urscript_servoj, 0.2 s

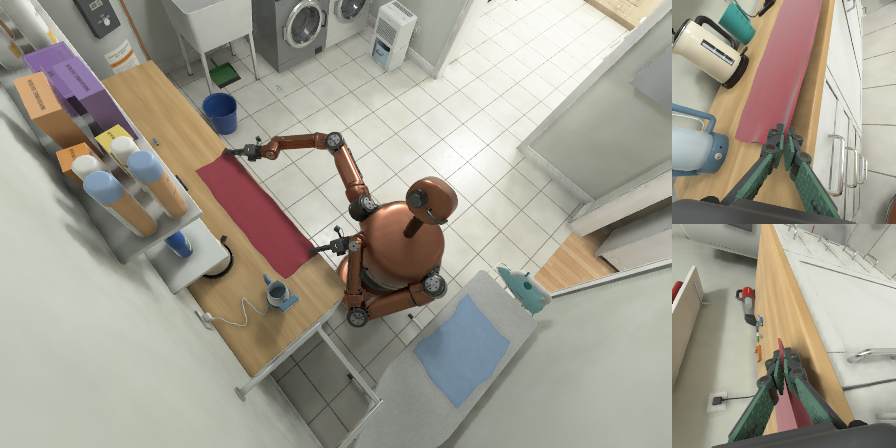R joints 121 138 -141 71 -64 -2 -125, 380 -1002 913, 62 -71 -33, -48 -1 -88, 3. L joints 75 -5 -53 124 -164 112 172, 379 -263 915, 62 -51 -59, -69 0 -72, 3. Torso joints 242. Camera 778 101 2450, -35 -24 -91, -75 65 11
servoj([2.1177, 2.4110, -2.4523, 1.2364, -1.1087, -0.0364, -2.1775]) # right
rq_move(250) # right
servoj([1.3009, -0.0841, -0.9173, 2.1592, -2.8608, 1.9613, 3.0087]) # left
rq_move(249) # left
set_torso([0.242])

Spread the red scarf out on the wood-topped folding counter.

servoj([2.1370, 2.4184, -2.4520, 1.2303, -1.1131, -0.0218, -2.1818]) # right
rq_move(222) # right
servoj([1.2997, -0.0822, -0.9175, 2.1612, -2.8601, 1.9618, 3.0085]) # left
rq_move(222) # left
